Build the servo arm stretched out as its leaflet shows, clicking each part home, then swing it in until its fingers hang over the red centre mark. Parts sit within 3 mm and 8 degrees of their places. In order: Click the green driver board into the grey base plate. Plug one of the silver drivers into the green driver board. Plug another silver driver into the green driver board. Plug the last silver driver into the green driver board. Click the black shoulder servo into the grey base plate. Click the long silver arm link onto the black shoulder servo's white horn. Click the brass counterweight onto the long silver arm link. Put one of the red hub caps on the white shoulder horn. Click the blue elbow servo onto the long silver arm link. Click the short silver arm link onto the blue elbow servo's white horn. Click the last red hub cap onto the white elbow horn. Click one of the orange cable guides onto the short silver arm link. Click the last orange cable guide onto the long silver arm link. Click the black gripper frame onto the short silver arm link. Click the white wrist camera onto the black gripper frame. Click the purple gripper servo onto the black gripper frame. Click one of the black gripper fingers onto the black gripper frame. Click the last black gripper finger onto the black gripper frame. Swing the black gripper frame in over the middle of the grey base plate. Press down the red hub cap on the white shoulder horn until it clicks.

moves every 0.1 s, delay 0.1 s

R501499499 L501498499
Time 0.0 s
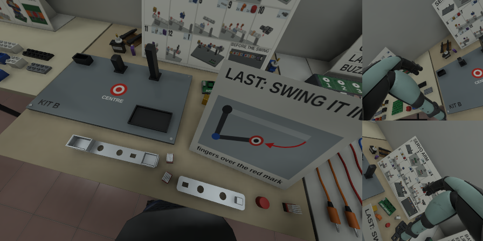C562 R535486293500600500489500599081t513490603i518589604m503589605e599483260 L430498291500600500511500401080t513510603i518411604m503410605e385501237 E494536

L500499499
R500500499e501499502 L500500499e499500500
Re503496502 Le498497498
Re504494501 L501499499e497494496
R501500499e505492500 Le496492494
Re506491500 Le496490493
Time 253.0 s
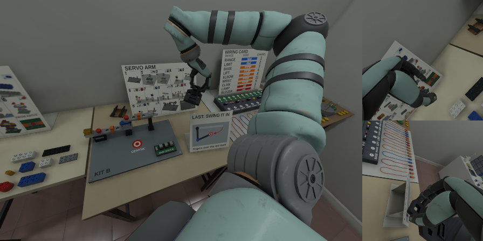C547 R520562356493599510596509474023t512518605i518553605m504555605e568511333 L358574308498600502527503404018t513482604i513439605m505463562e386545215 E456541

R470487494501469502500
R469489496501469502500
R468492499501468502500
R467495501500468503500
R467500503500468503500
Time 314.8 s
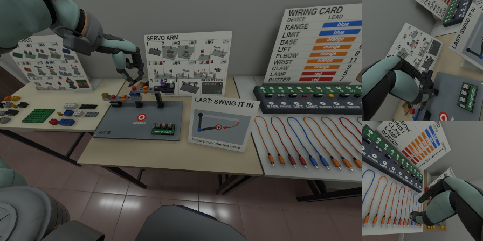C552 R615543293527596488556495583013t513522605i513557606m506536562e620509211 L465545324500600500442500419006t513475604i513449605m506462553e382525287 E517539

B504431530
B503433530
B503436528
B503440526
B502445524
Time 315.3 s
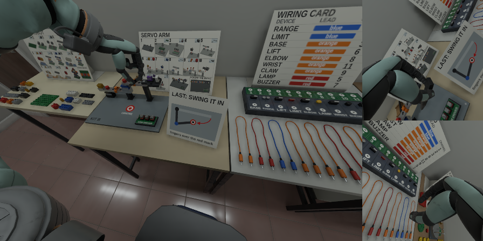C552 R615544293527596488556495583013t513522605i513557606m506536562e619509211 L465544324500600500442500419006t513475604i513449605m506462553e382525286 E517539

B502450522
B502456520
B502463517
B501470513
B501477509
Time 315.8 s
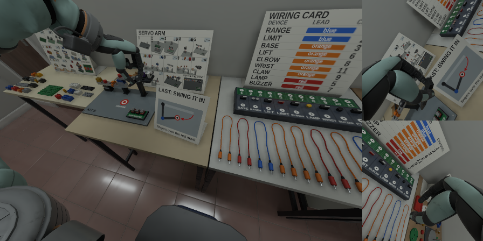C552 R614544293526596488556495583013t513522605i513557606m506536562e621509212 L465544324500600500442500419006t513475604i513449605m506462553e382525285 E517539

B500486506
B500494503
hold
hold
Lt502489497
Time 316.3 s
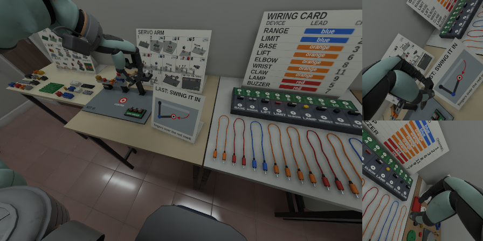C552 R614543293527596488556495583013t513522605i513557606m506536562e623509212 L465545324500600500442500419006t513475604i513449605m506462553e384525284 E517539

hold
hold
hold
hold
hold
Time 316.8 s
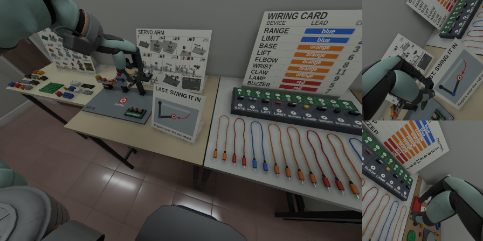C552 R615543293527596488556495583013t513522605i513557606m506536562e623509211 L465544324500600500442500419006t514475604i513449605m506462553e384525284 E517539

L495500511498493497500
L491501522496485493500
L488502528495479490500
L486503531495474489500
L486503530496472487500
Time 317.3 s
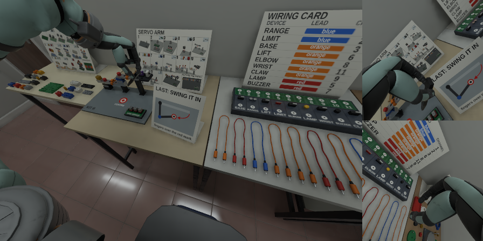C552 R615543293527596488556495583013t513522605i513557606m506536562e623509211 L462546334512599495464500407006t514475604i513449605m506462553e384526283 E517539

L487502527498472486500
L488502525499472486500
L489502524501472486500
L489503523503472486500
L489503522504472486500
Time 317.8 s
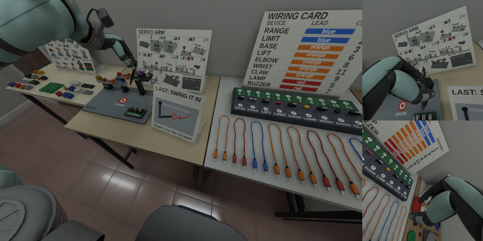C552 R615543293527596488556495583013t513522605i513557606m506536562e623509211 L455548350539592506517499401006t514475604i513449605m506462553e383527282 E517539

L490503522505472487500
L491503521506472488500
L491503521508472488500
L491504522509472488500
L492505523511472490500
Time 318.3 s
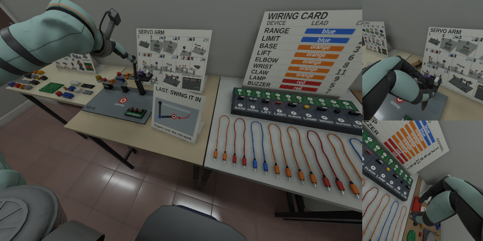C552 R615543293527596488556495583013t513522605i513557606m506536562e623509211 L450550363548578539564499424006t514475604i513449606m506462553e384529285 E517539

L493505523511473492500
L496503518509479494500e516528524
L503500513508487497500e523561530
L497503510506489497500e529583527
L490506510505487497500e530571518
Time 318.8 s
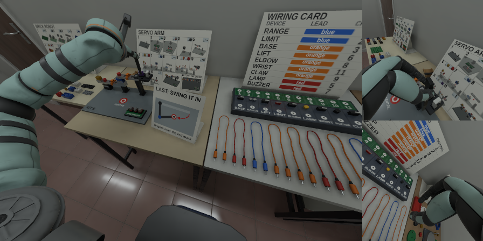C552 R615544293527596488556495583013t513522605i513557606m506536562e623509211 L448551375537564567588500452006t514475604i513449606m506462553e391545297 E517539

L491505511506487497500e531551512
L495507513507486498500e534544510
L495512515508483498500e537540508
L497515511507487498500e529532503
L499515504504494500500e516523498
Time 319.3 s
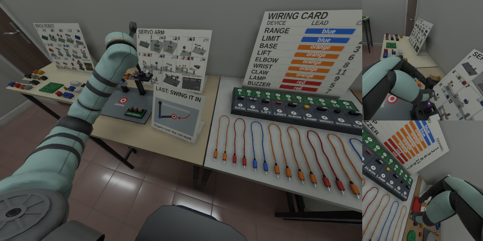C552 R615543293527596488556495583013t513522605i513557606m506536562e623509211 L442557383521555581597498476006t514474604i513449606m506462553e408574304 E517539

L499509500e508513498
L499502499501499500500e504504499
Le502500500
hold
hold
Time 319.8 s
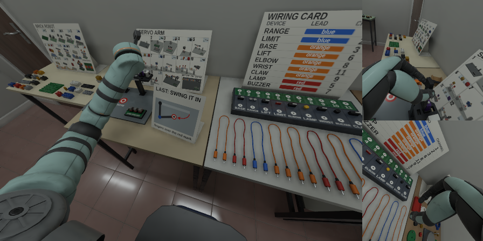C552 R615543293527596488556495583013t513522605i513557606m506536562e623509211 L442561384518553583598499480006t514474604i513449606m506462553e412581303 E517539

Lt500490497
hold
L500499498498500502500
L500500498497500503500e509504502
L501501499497500503500
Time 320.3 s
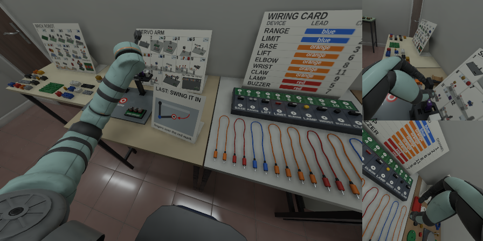C552 R615543293527596488556495583013t513522605i513557606m506536562e623509211 L442561383517555582598501480006t513475604i513449606m506462553e413581303 E517539

L501503499497500503500e509505502
L500504499
L499505499e505507498
L499506498e505508497
L500505498e503506497
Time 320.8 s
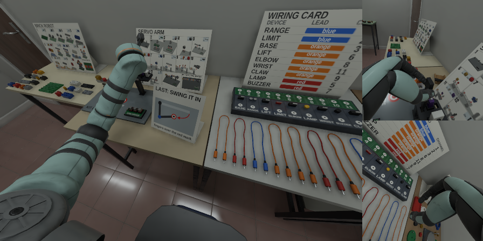C552 R615543292527596488556495583013t513522605i513557606m506536562e623509211 L442564383515558580598503480006t513475604i513449606m506462553e417584303 E517539

L500502499
hold
hold
hold
L499501499500499499500
L499505498499498498500e507507499
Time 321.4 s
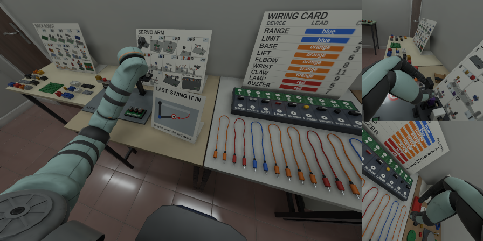C552 R615543293527596488556495583013t513522605i513557606m506536562e623509211 L443566383515558580598503480006t513475604i513449606m506462553e417586302 E517539

L499507498e508509497
L500508499e506508497
L500506500495500501500e512506500
L500505500490500503500e521505504
L500505500488500503500e524503505
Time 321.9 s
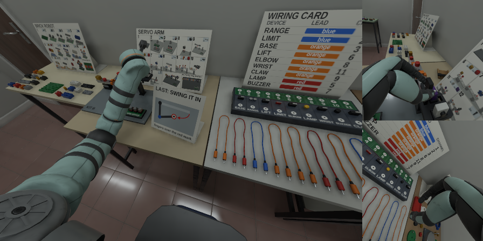C552 R615543293527596488556495583013t513522605i513557606m506536562e623509211 L442570383514563576598501481006t513475604i513449606m506462553e422590301 E517539

L500505500488500503500e525501505
L500504500488500503500e525499505
L500504500488500503500e524497505
L500506500488500504500e520495505
L500505501488500504500e515492506
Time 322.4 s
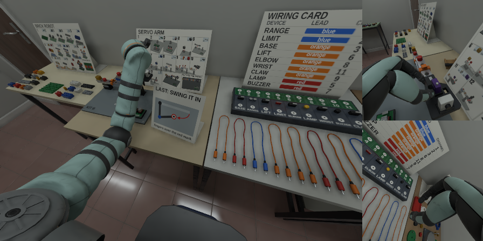C552 R615543293527596488556495583013t513522605i513557606m506536562e623509211 L442574384511580559598502480006t513475604i513449606m506462553e435591304 E517539

L500505501488500503500
L500505500489500503500
L500505500492500502500e511496503
L499505499496500501500e508500501
L500503499
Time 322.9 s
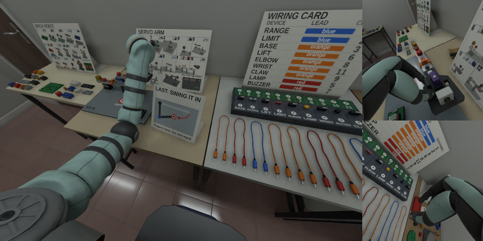C552 R615543292527596488556495583013t513522605i513557606m506536562e623509211 L442578384506590543598503480006t513475604i514449606m506462553e443588306 E517539

hold
L499499499
hold
hold
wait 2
L499499499
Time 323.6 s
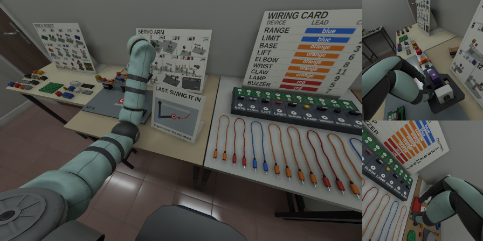C552 R615543292527596488556495583013t513522605i513557606m506536562e623509211 L442579384506590542598503480006t513475604i514449606m506462553e444588306 E517539

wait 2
Lt500495499i500505499
Lt501500500i500501500
Lt500501500i500499500
Lt500502500i500499500
Lt500502500i500498500
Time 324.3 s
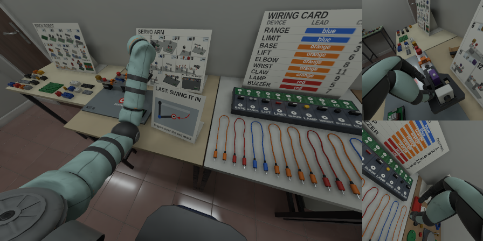C552 R615543292527596488556495583013t513522605i513557606m506536562e623509211 L442579384506590542598503480009t513476604i513447606m506462553e443588306 E517539

Lt500503500i500497500
Lt500504500i500497500
Lt500505500
hold
Lt500505500
hold
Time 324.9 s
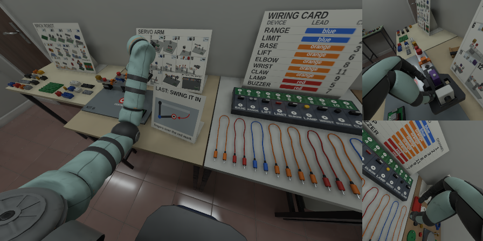C552 R615543292527596488556495583013t513522605i513557606m506536562e623509211 L442579384506590542598503480013t513478604i513444606m506462553e444588306 E517539

hold
L500497499t499505501
L501494499
L501493499t499498501i500507500m500501509
Lt500496500
Lt500494500i500508499
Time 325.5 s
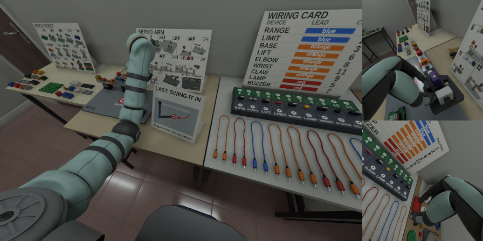C552 R615543292527596488556495583013t513522605i513557606m506536562e623509211 L443577384506590542598503480012t512480605i513447606m506463558e444587306 E517539

Lt500495500i500503499
Lt500495500
Lt500497499i501506498
Lt501494498i502511497m500500499
Lt501490497i503515495m500500497
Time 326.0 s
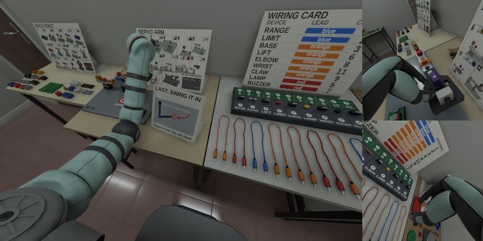C552 R615543292527596488556495583013t513522605i513557606m506536562e623509211 L443577384506590542598503480007t513476605i513449606m506463562e444587307 E517539

L500499499
L500501499m500500497
L500502499i501513496m500500497
L500503499
hold
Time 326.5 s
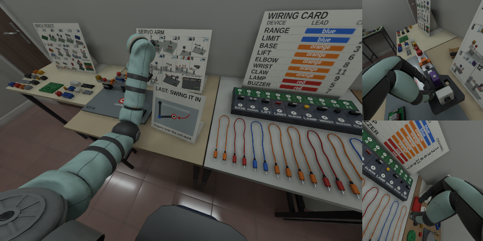C552 R615543292527596488556495583013t513522605i513557606m506536562e623509211 L443578384506590543598503480006t513476604i514450606m506463557e444588307 E517539

Lm500500497
hold
L500498499
L500496499m500499498
L500496499
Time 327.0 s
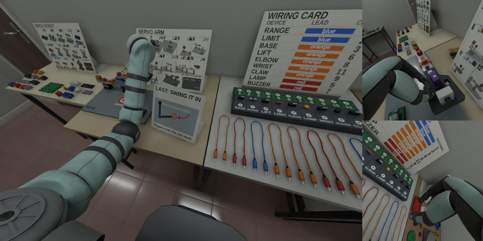C552 R615543293527596488556495583013t513522605i513557606m506536562e623509211 L442578384506590542598503480006t513475604i513450606m506463554e444588306 E517539

L500495499
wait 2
L501497498
hold
Lt500496499i501507498
Lt500501500i500501500
Li500499500
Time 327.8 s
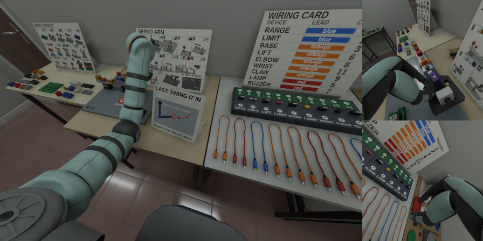C552 R615543292527596488556495583013t513522605i513557606m506536562e623509211 L443577384506590542598503480007t513476604i513449606m506462553e445587306 E517539

Lt500502500i500499500
Lt500502500i500499499
Lt500503500i500498499
Lt500508500i500490498m500502503
Lt500506500m500501503
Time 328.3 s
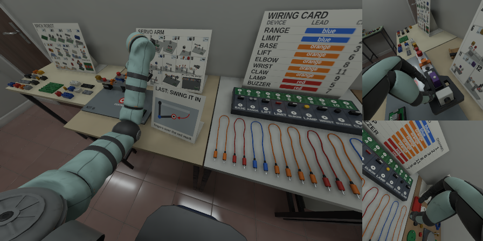C552 R615543292527596488556495583013t513522605i513557606m506536562e623509211 L443577384506590542598503480012t512479604i513445606m506462553e445587307 E517539

Lt500502500i500495499m500501506
Lm499500505
L497491500i500502500m499500505
L492478501m500500503
L479472504
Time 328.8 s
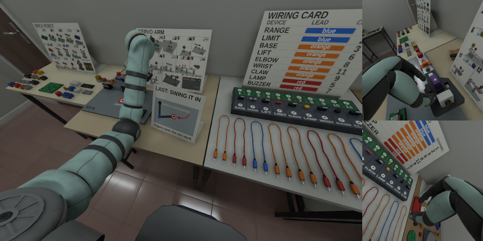C552 R615543292527596488556495583013t513522605i513557606m506536562e623509211 L442574384506590542598503480018t512482604i513439605m505464561e445586307 E517539

L461474510m500500501e474477511
L451479513m500500501e463476509
L450484513e463478506
L458489511e469482503
L471493507e478487501
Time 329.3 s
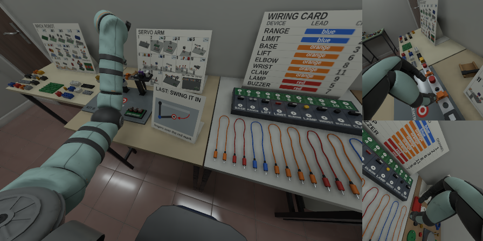C552 R615543293527596488556495583013t513522605i513557606m506536562e623509211 L420564390506591542598503480017t512482604i513440605m505464562e432575312 E517539

L483495504
L493497500
hold
hold
hold
B500502499
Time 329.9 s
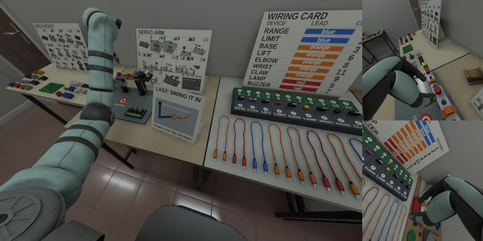C552 R615544293527596488556495583013t513522605i513557606m506536562e623509211 L414562392506590542598503480017t512482604i513440605m505464562e426572312 E517539

B500507497
B500516493
L497500500 B500524489
B499532486
B499539483
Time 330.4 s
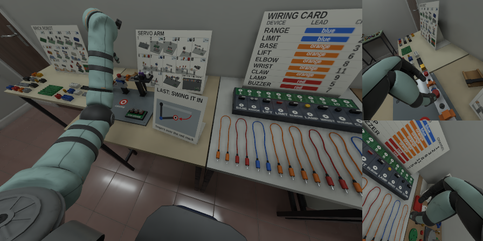C552 R614544293526596488556495583013t513522605i513557606m506536562e622509212 L413562392506590542598503480017t512482604i513440605m505464562e424572312 E517539

B500546480
B500552477
B500557475
B500561473
B500565471
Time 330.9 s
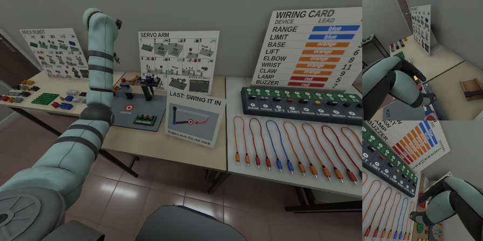C552 R614544293527596488556495583013t513522605i513557606m506536562e623509211 L414562392506590542598503480017t512482604i513440605m505464562e425571312 E517539

B500568470
B501569470
B501569470
B500568470
B500566471
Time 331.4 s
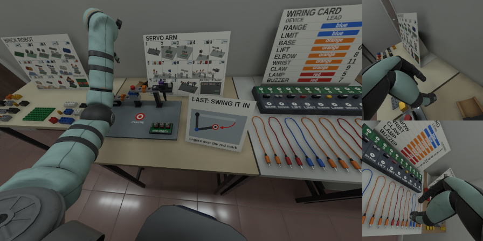C552 R615543293527596488556495583013t513522605i513557606m506536562e623509211 L414562392506590542598503480017t512482604i513440605m505464562e426571312 E517539

B500563472
B500560474
B500555476
B500549478
B500543481
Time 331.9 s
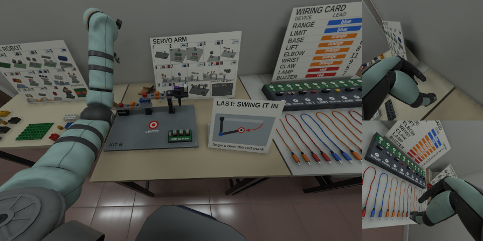C552 R615543293527596488556495583013t513522605i513557606m506536562e624509211 L414563392506590542598503480017t512482604i513440605m505464562e427571312 E517539

B500536484
B500529488
B499521491
B499512494
hold
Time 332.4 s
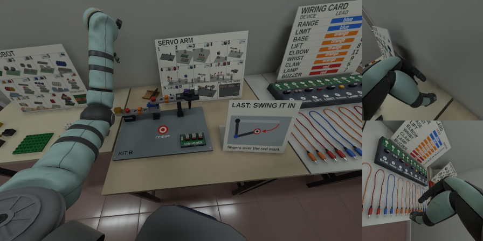C552 R615543292527596488556495583013t513522605i513557606m506536562e624509211 L414563392506590542598503480017t512482604i513440605m505464562e427571311 E517539

hold
hold
hold
hold
hold
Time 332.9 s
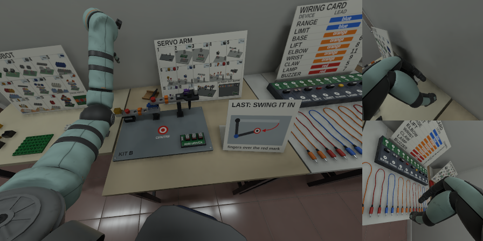C552 R615544293527596488556495583013t513522605i513557606m506536562e623509211 L414562392506590542598503480017t512482604i513440605m505464562e425571312 E517539

hold
hold
L501485498499508501500
L501472498499517503500
L503465497501524506500
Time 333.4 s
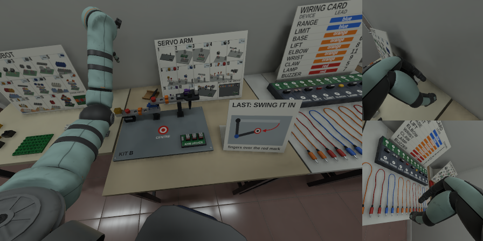C552 R615544293527596488556495583013t513522605i513557606m506536562e623509211 L414560392508591541597503475017t512482604i513440605m505464562e425570312 E517539

L506463496503528509500
L512468494505528512500e479493495
L518475492508527514500
L522486491509525516500
L525496490509524518500
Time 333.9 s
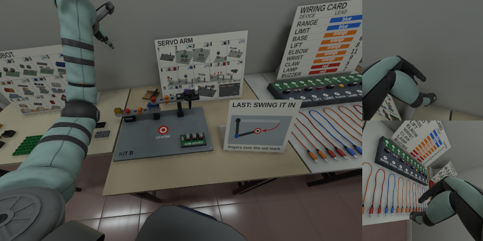C552 R615543293527596488556495583013t513522605i513557606m506536562e623509211 L420543390510590543570524433017t512482604i513440605m505464562e416566310 E517539

L525504490509523520500
L523510490510521521500
L521514491509520522500
L519517492508519524500
L517519493507518525500
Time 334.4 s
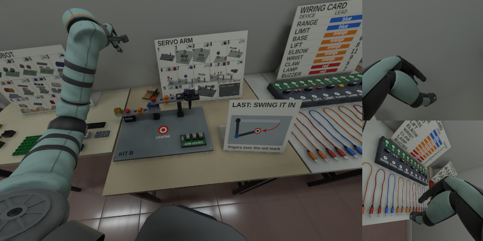C552 R615543293527596488556495583013t513522605i513557606m506536562e623509211 L432546386494583556522556420017t512482604i513440605m505464562e404573301 E517539

L516521493505518525500
L515522493504518526500e480496486
L514523494503518526500e482492488
L512524495500518526500e484489490
L511524495498519525500
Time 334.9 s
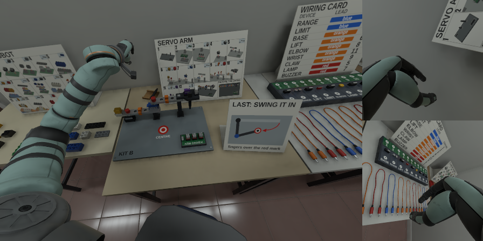C552 R615543293527596488556495583013t513522605i513557606m506536562e623509211 L441557384477570568465559427017t512482604i513440605m505464562e393573293 E517539

L510525495496520524500
L508526496495522522500
L507527496493524520500
L505527496492525518500
L504528497491527515500
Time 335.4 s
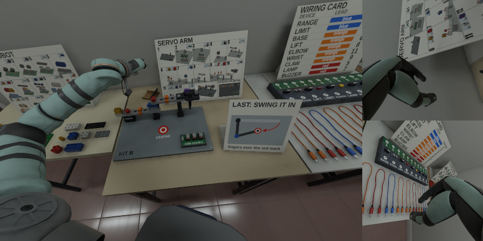C552 R615543293527596488556495583013t513522605i513557606m506536562e623509211 L446572382475564573419527448017t512482604i513440605m505464562e386562289 E517539

L503529497491528512500
L501531498493529509500
L500532499494530506500
L500533499496529502500
L500532499499527500500
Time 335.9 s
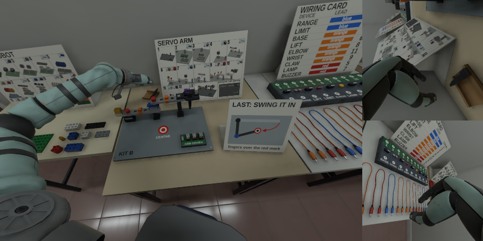C552 R615543293527596488556495583013t513522605i513557606m506536562e623509211 L448590381499571571400502496017t512482604i513440605m505464562e386557290 E517539

L500526499501520499500
L500518498501513499500
L500508498501507499500
hold
hold
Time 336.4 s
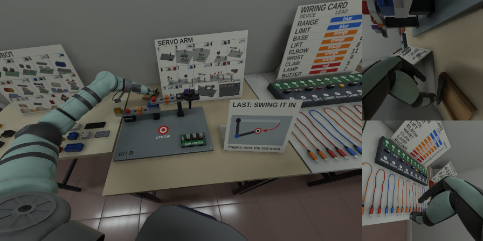C552 R615543293527596488556495583013t513522605i513557606m506536562e623509211 L449603381523570567404504529017t512482604i513440605m505464562e391570292 E517539

hold
L500508500500499501500
L500516501
L499515500500499501500
L500510499
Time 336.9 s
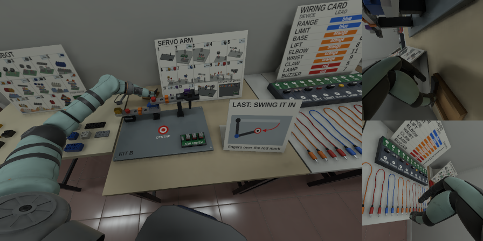C552 R615543293527596488556495583013t513522605i513557606m506536562e623509211 L449608381522571567404503528017t512482604i513440605m505464562e392572292 E517539

L500504499
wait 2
Lt500498500i500501500
Lt500496500i500503500
Lt500496500
Lt500496500i500503500
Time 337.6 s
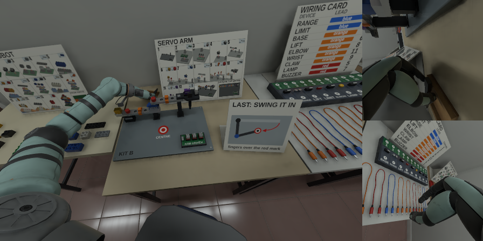C552 R615543293527596488556495583013t513522605i513557606m506536562e623509211 L449610381521571567404503528015t513480604i513441605m505464562e393574292 E517539

Lt500496500i500503500
hold
Lt500497500i500503500
Lt500497500i500503500
Lt500497500i500503500
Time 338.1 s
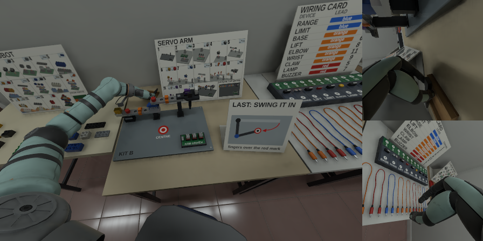C552 R615543293527596488556495583013t513522605i513557606m506536562e623509211 L449610381521571567404503528007t513474604i513445605m505464562e393574292 E517539

Lt500501500i500500501
Lt500497499i500503499
Lt501493498i501507498m500500498
Lt501490497i502510497m500500497
hold
Lt501490497m500500497
